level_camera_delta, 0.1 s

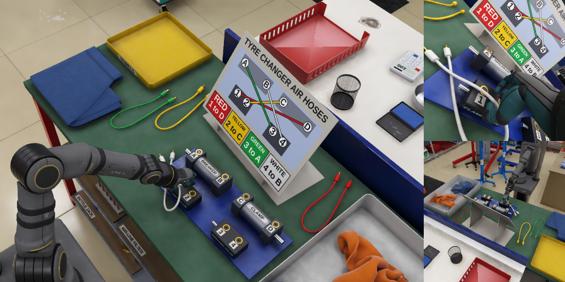R -38 1266 787, 0 100 0, 87 0 49, 13, tips 14 21 91, 14 58 92, 6 37 62. Base. Camera 1315, 3 80 61, 100 -4 0

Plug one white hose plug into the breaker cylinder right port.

R497485504500500500501t500500500i500500500m500500499 B500500500
